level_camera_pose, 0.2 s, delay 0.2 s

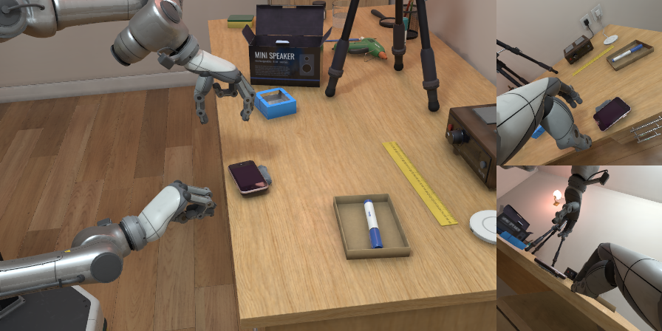R -112 634 833, 73 53 44, 46 -85 27, 0, tips 17 42 135, 18 55 135, 7 47 80, -11 44 71. L -78 515 992, 1 100 -1, -98 1 -19, 68, tips 12 -9 134, 26 -93 136, 7 -93 135, -11 -43 71. Camera 656, -3 54 84, 100 6 0
R472658458573553544546415527000t500500500i500500500m500500500r500500500 L481629498501600499402501481068t500500500i500500500m500500500r500500500

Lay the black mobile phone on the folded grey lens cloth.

Rt501504499i500501500r500500499 L480628499499600500402499481068
